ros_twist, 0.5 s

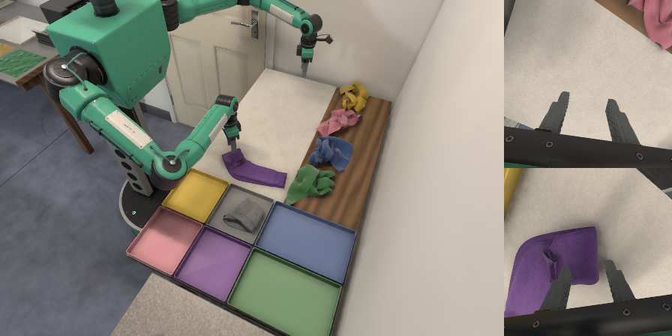R 454 49 61, 10 -9 -99, -71 69 -14, 46. L 604 505 203, -1 -1 -100, 34 -94 1, 50. Base. Camera 894 -695 1013, -26 56 -79, 91 42 0

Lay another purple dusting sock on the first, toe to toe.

right_twist: {linear: {x: -0.001, y: 0.001, z: 0.000}, angular: {x: -0.01, y: 0.01, z: 0.00}}
right_gripper: {position: 0.048}
left_twist: {linear: {x: 0.000, y: 0.000, z: 0.000}, angular: {x: 0.00, y: 0.00, z: 0.00}}
left_gripper: {position: 0.050}
cmd_vel: {linear: {x: 0.000, y: 0.000}, angular: {z: 0.000}}
